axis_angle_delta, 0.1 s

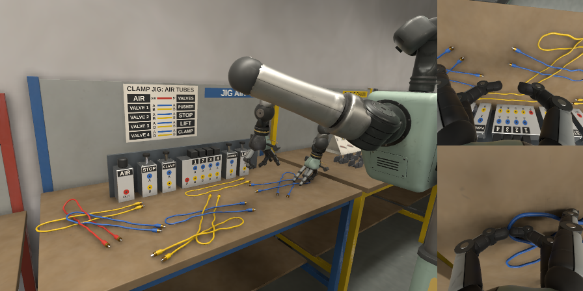R 568 -240 1, 16 7 -99, -1 100 7, 0, tips 0 -11 129, 23 94 137, 0 6 131, -23 93 137. L 473 251 189, 9 0 -100, -1 100 0, 24, tips 0 22 129, 23 -103 129, 0 -20 130, -23 -103 129. Base. Camera -257 938 527, 80 -54 -25, -55 -83 4

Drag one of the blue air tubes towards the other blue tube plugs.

right position: -0.1 -0.3 -0.6; rotation: -0.99 0.07 -0.13 1.2; thumb: 0.0 1.9 -1.4; index: 0.0 -0.5 0.4; middle: 0.0 -2.8 -2.5; ring: 0.0 -0.7 0.4
left position: 0.0 0.0 0.0; rotation: 0.72 0.69 0.00 0.1; gripper: 2.4; thumb: 0.0 0.0 0.0; index: 0.0 0.0 0.0; middle: 0.0 0.0 0.0; ring: 0.0 0.0 0.0
base: 0.0 0.0 0.0
